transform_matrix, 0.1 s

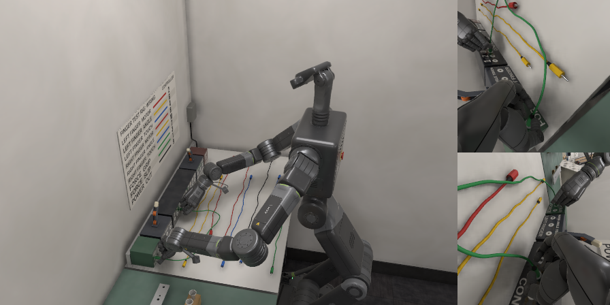R 545 106 34, 61 7 -79, -12 99 0, 8, tips 17 30 107, 18 64 108, 6 44 74, -9 40 63, -22 39 58. L 509 415 30, 59 27 -76, -12 96 26, 8, tips 17 -31 107, 18 -64 108, 6 -43 72, -10 -40 65, -21 -39 59. Base. Camera -182 1482 1296, 30 -80 -53, -94 -34 -1
right matrix: -0.780 -0.122 0.613 0.545 -0.097 0.993 0.074 0.106 -0.618 -0.002 -0.787 0.034; gripper: 0.008; thumb: 0.017 0.030 0.107; index: 0.018 0.064 0.108; middle: 0.006 0.044 0.074; ring: -0.009 0.040 0.063; little: -0.022 0.039 0.058
left matrix: -0.802 -0.116 0.586 0.509 0.062 0.959 0.275 0.415 -0.595 0.257 -0.762 0.030; gripper: 0.008; thumb: 0.017 -0.031 0.107; index: 0.018 -0.064 0.108; middle: 0.006 -0.043 0.072; ring: -0.010 -0.040 0.065; little: -0.021 -0.039 0.059
base: 0.000 0.000 0.000

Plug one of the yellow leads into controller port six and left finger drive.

right matrix: -0.785 -0.073 0.615 0.533 -0.059 0.997 0.043 0.093 -0.617 -0.003 -0.787 0.056; gripper: 0.007; thumb: 0.018 0.031 0.106; index: 0.017 0.063 0.108; middle: 0.006 0.044 0.073; ring: -0.009 0.040 0.065; little: -0.021 0.039 0.060
left matrix: -0.801 -0.156 0.578 0.496 0.029 0.954 0.298 0.411 -0.598 0.255 -0.760 0.051; thumb: 0.017 -0.031 0.106; index: 0.018 -0.063 0.108; middle: 0.006 -0.043 0.073
base: 0.000 0.000 0.001
